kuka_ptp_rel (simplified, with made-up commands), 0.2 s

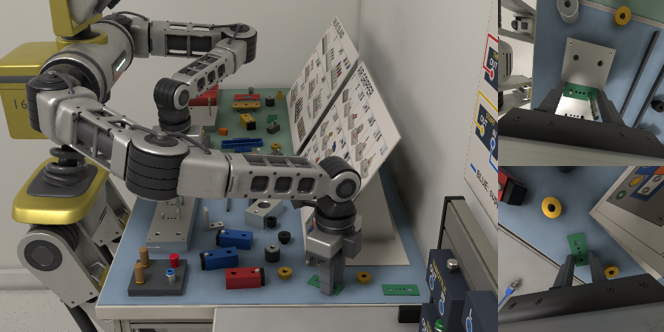R joints 85 47 -100 68 -88 76 -125, 536 -343 13, 0 0 -100, 56 83 0, 27. L joints 86 7 -100 126 -97 90 31, 218 7 41, 0 12 -99, 100 2 0, 62. Torso joints 405. Base. Camera 442 -1171 676, -5 89 -46, 100 4 -3

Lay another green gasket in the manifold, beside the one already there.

R: PTP_REL {A1 2.07, A2 0.69, A3 0.60, A4 1.29, A5 0.28, A6 2.42, A7 0.49}
R: GRIP(14.4)
L: PTP_REL {A1 0.02, A2 -0.03, A3 -0.05, A4 0.06, A5 -0.05, A6 0.05, A7 0.12}
L: GRIP(76.5)
